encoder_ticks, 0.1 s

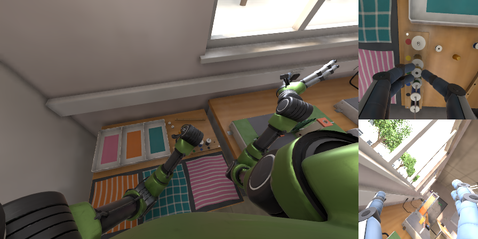R joints 48 14 136 15 -71 30, 463 -636 487, 49 -79 36, -68 -10 72, 126, tips 0 -75 146, 12 74 147, -12 74 147. L joints -53 10 114 -31 -96 -138, 396 -109 110, 0 0 -100, 100 0 0, 11, tips 0 14 144, 12 -15 146, -12 -14 146. Torso joints 599. Base. Head -10 55. Camera 104 -15 791, 56 -10 -82, -17 -98 0
2590,2202,3597,2215,1237,2384,126,0,-75,146,12,74,147,-12,74,147,1441,2164,3341,1693,953,481,11,0,14,144,12,-15,146,-12,-14,146,599,0,0,2048,1934,2674

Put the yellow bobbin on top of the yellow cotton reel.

2591,2202,3597,2215,1237,2384,126,0,-75,146,12,74,147,-12,74,147,1441,2157,3334,1694,965,488,0,0,10,143,12,-9,144,-12,-11,145,599,0,0,2048,1935,2674
